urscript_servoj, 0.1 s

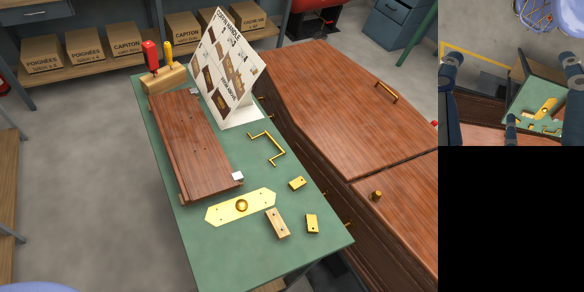R joints -16 -2 -36 101 -1 81 -110, 387 -127 303, 0 0 -100, 0 100 0, 142, tips 0 -82 147, 71 41 147, -71 41 147. Torso joints 530. Base. Camera 459 -58 809, 17 59 -79, 97 -25 2
servoj([-0.2863, -0.0379, -0.6306, 1.7563, -0.0226, 1.4154, -1.9114])
rq_move(0)
set_thumb([0.000, -0.082, 0.147])
set_index([0.071, 0.041, 0.147])
set_middle([-0.071, 0.041, 0.147])
set_torso([0.530])
set_base([0.000, 0.000, 0.0000])

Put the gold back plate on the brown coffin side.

servoj([-0.2872, -0.0379, -0.6294, 1.7570, -0.0235, 1.4148, -1.9093])
set_base([0.012, 0.019, 0.0072])
